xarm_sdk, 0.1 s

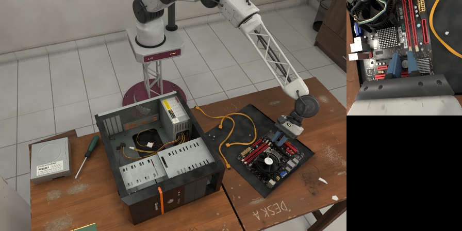R 1142 254 29, 22 -60 -77, -94 -34 0, 18. Camera 1664 -393 1034, -61 21 -76, 32 95 0
arm.set_servo_cartesian([1142.0, 254.2, 28.8, 179.9, -39.9, -70.0])
arm.set_gripper_position(164)

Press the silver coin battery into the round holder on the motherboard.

arm.set_servo_cartesian([1142.1, 254.3, 29.3, 180.0, -39.8, -70.0])
arm.set_gripper_position(300)
